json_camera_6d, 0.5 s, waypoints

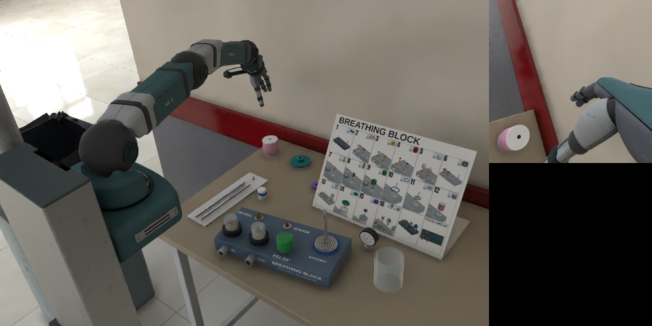R 69 -237 1744, 28 82 50, 18 -55 81, 96, tips 15 -12 123, 21 106 124, 4 106 125. Base. Camera 996, -12 -83 -54
{"arm": {"position": [0.069, -0.237, 1.744], "rotation": [-0.942, 0.143, 0.304, 0.179, -0.553, 0.814], "gripper": 0.096, "thumb": [0.015, -0.012, 0.123], "index": [0.021, 0.106, 0.124], "middle": [0.004, 0.106, 0.125]}, "base": [0.000, 0.000, 0.000]}

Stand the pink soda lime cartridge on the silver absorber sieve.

{"arm": {"position": [0.083, -0.136, 1.810], "rotation": [-0.942, 0.143, 0.304, 0.179, -0.553, 0.813], "gripper": 0.096, "thumb": [0.016, -0.012, 0.123], "index": [0.021, 0.106, 0.124], "middle": [0.004, 0.106, 0.125]}, "base": [0.000, 0.000, 0.000]}
